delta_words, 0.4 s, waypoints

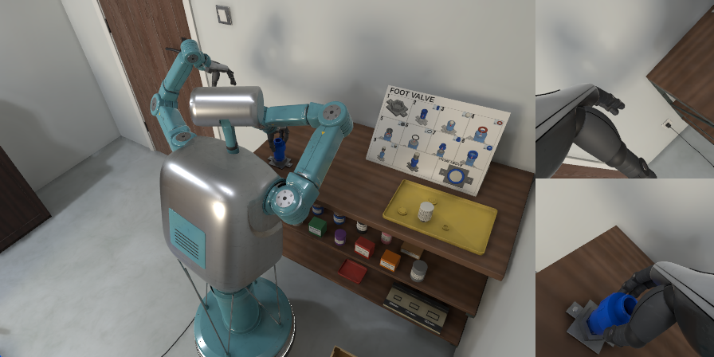R -45 903 1194, 0 100 0, 59 0 81, 49, tips 15 15 124, 25 78 126, 7 78 125. L -257 737 1388, 0 100 0, -66 0 -75, 96, tips 15 12 123, 21 -106 124, 4 -106 125. Base. Camera 999, -7 67 74, 100 10 0

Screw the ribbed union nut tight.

R right 1 down 1 near 1 cw 45 close 15t504542486i497478495m499478493 L right 0 B500500500
